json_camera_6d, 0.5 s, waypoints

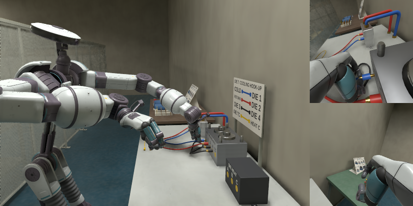R 16 158 806, 53 84 -9, 30 -28 -91, 9, tips 24 38 134, 26 79 136, 9 54 93. L 298 270 1609, 30 95 10, 21 4 -98, 0, tips 23 -45 132, 27 -69 134, 9 -56 79. Base. Camera 619, -3 -98 -19
{"right": {"position": [0.016, 0.158, 0.806], "rotation": [0.792, -0.457, 0.405, 0.302, -0.283, -0.910], "gripper": 0.009, "thumb": [0.024, 0.038, 0.134], "index": [0.026, 0.079, 0.136], "middle": [0.009, 0.054, 0.093]}, "left": {"position": [0.298, 0.270, 1.609], "rotation": [0.930, -0.317, 0.186, 0.208, 0.038, -0.977], "gripper": 0.000, "thumb": [0.023, -0.045, 0.132], "index": [0.027, -0.069, 0.134], "middle": [0.009, -0.056, 0.079]}, "base": [0.000, 0.000, 0.000]}

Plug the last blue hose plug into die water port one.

{"right": {"position": [0.016, 0.158, 0.805], "rotation": [0.792, -0.457, 0.405, 0.302, -0.283, -0.910], "gripper": 0.009, "thumb": [0.024, 0.037, 0.133], "index": [0.026, 0.079, 0.136], "middle": [0.009, 0.053, 0.092]}, "left": {"position": [0.306, 0.270, 1.609], "rotation": [0.929, -0.324, 0.177, 0.199, 0.035, -0.979], "gripper": 0.000, "thumb": [0.028, -0.067, 0.119], "index": [0.032, -0.047, 0.120], "middle": [0.009, -0.056, 0.079]}, "base": [0.000, 0.000, 0.000]}
